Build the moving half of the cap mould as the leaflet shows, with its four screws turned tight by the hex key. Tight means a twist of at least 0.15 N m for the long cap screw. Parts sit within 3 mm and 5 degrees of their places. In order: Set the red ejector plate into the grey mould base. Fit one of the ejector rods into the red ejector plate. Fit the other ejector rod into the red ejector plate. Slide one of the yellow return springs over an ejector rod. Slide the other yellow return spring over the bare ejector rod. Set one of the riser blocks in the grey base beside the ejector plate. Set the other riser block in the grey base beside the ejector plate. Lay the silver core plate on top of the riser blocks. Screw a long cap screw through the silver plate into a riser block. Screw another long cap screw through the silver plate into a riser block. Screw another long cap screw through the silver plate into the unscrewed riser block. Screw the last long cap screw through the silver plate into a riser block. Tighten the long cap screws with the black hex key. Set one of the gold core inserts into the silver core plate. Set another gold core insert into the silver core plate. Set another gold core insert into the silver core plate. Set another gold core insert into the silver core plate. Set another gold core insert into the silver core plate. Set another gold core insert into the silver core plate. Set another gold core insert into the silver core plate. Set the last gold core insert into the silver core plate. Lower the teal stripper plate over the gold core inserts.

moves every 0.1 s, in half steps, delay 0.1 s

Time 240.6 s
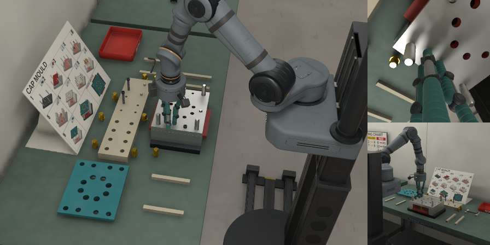C544 R496801562500600502521499598019e517675548

R500500500500566500500
R500500500500592500500
R500500500501602501500
R503500500501604501500
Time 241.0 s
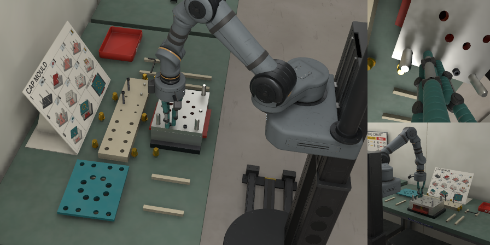C544 R496801562500600501568499573013e518675547

R503500500501606501500
R503500500501606501500
R503500500500606503500
R503500500499604501500
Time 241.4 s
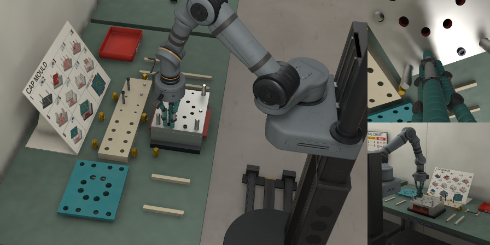C544 R496802562500600502600500504013e520676546

R503500500500604500500
R503500500500604500500
R503500500501606501500e512506490
R503500500500606500500
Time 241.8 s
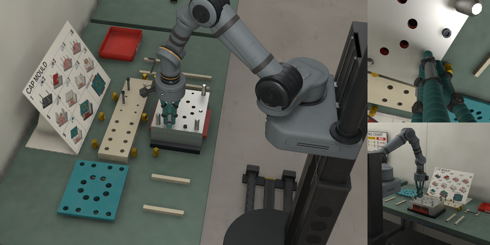C544 R496802562500600501574501433013e522677545

R503498500500606500500
R503500500500604500500
R503500500501604501500
R503500500501602501500
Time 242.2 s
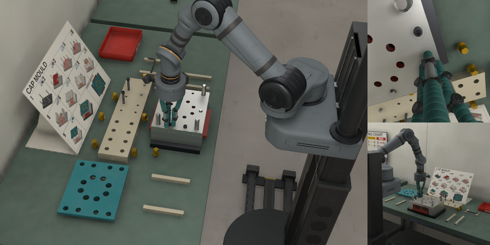C544 R496802562500600501505501400013e523678544

R503500500500578500500
R503500500499552499509
R503500500500526497500
R503500500501510499500
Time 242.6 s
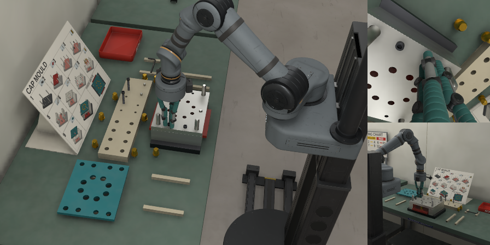C544 R496801562500600501455501411014e523679543

hold
hold
hold
hold
R500486500
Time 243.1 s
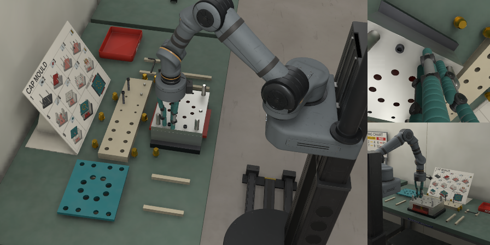C544 R497801562500600502454502411022e523679543

R500466500
R499438501500498500500
R497416503500494500500
R485402513499478499500
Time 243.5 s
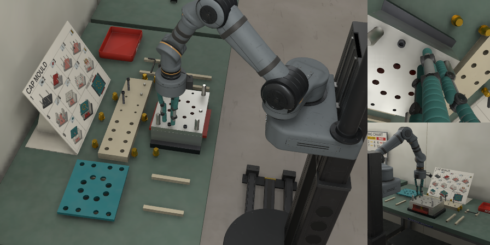C544 R497792562500600502455502411022e528671540

R474408525499460499505
R459440541499440499500e495488514
R449472548499424499500
R446496551499418499500
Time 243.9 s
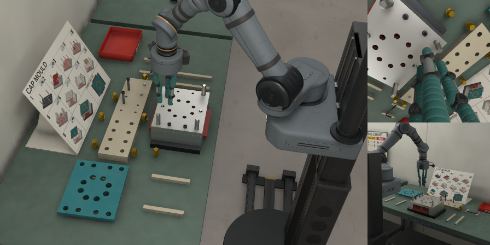C544 R490776568500600502487502401027e528667543

R445506553500416500500
R445510553499416501500
R448508553499418501500
R448508553499418501500
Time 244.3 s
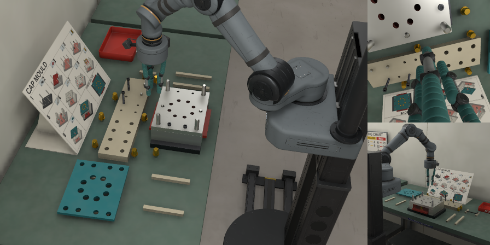C544 R479777580500600501548500412027e518672553

R445510553499418501500
R445510553499416501500
R446508551500418503500
R446508551500418503500
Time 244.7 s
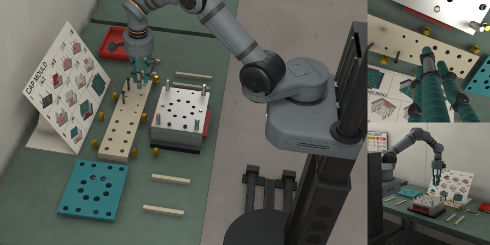C544 R467779591501600500590499457027e509678564

R448510550499418501500
R451522550499420501500
R453536547499428501500
R464554532500448503500
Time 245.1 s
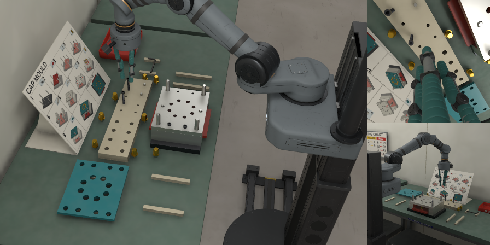C544 R456782602501600500599499515027e501689575

R479566519499468504500
R490558507500484503500
R496540502
R497520500
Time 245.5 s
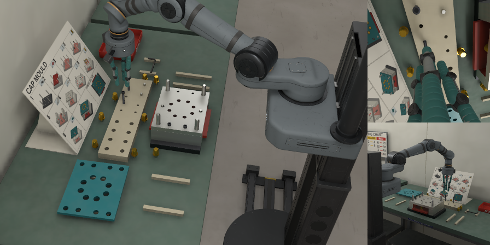C544 R452794606501600500593499536027e498698579

hold
hold
hold
hold
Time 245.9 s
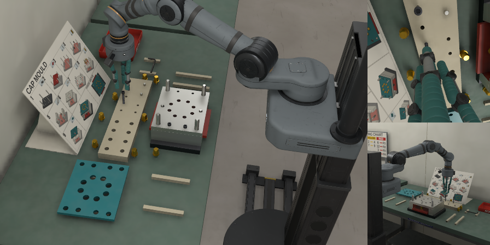C544 R452796606500600500593500536027e498698579

R500508500
R500518500
R499532499
R499540499
